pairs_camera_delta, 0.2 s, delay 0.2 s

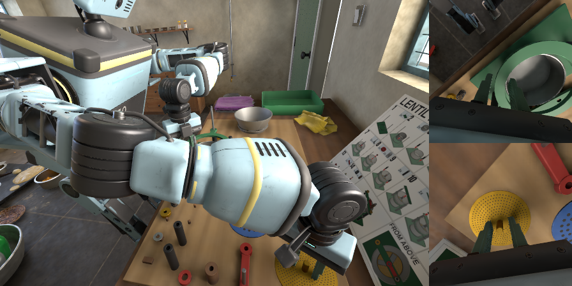R 186 250 391, 9 85 52, -75 -29 60, 31. L -93 27 654, 9 85 53, 89 -31 34, 32. Base. Camera 1265, -9 -85 -52

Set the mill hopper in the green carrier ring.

R: position x=+0 y=+0 z=+0 rotation rx=+0.0 ry=+0.1 rz=+0.0 grip=-28 | L: position x=+0 y=+0 z=+0 | base forward=+0 left=+0 turn_left=+0.0
